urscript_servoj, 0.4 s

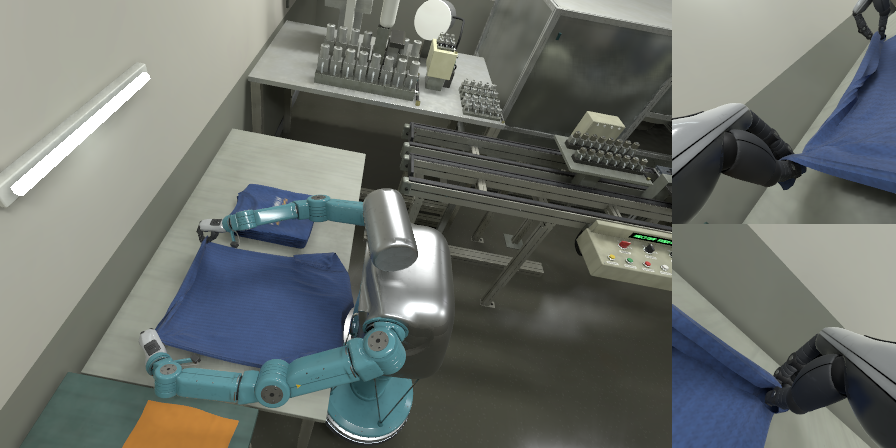R joints 76 23 -63 63 21 -46 49, 776 -188 65, 37 0 -93, 93 1 37, 0, tips 16 36 126, 22 51 126, 6 50 127. L joints 72 20 -24 33 92 -48 -70, 772 238 64, 41 -33 -85, -66 54 -53, 0, tips 16 -40 125, 20 -52 125, 6 -48 126. Torso joints 223. Base. Camera 269 682 1219, 1 -69 -73, -98 -15 13
servoj([1.3324, 0.4038, -1.1062, 1.0940, 0.3723, -0.8048, 0.8569]) # right
rq_move(255) # right
set_thumb([0.016, 0.036, 0.126]) # right
set_index([0.022, 0.051, 0.126]) # right
set_middle([0.006, 0.050, 0.127]) # right
servoj([1.2587, 0.3507, -0.4236, 0.5691, 1.5995, -0.8318, -1.2163]) # left
rq_move(255) # left
set_thumb([0.016, -0.040, 0.125]) # left
set_index([0.020, -0.052, 0.125]) # left
set_middle([0.006, -0.048, 0.126]) # left
set_torso([0.223])
set_base([0.000, 0.000, 0.0000])

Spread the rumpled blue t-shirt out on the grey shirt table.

servoj([1.3321, 0.4025, -1.1063, 1.0905, 0.3715, -0.8019, 0.8568]) # right
set_thumb([0.018, 0.070, 0.110]) # right
set_index([0.019, 0.032, 0.116]) # right
set_middle([0.005, 0.037, 0.120]) # right
servoj([1.2613, 0.3482, -0.4222, 0.5609, 1.6011, -0.8318, -1.2222]) # left
set_thumb([0.019, -0.071, 0.110]) # left
set_index([0.019, -0.032, 0.117]) # left
set_middle([0.005, -0.037, 0.119]) # left
set_base([0.001, 0.000, 0.0000])
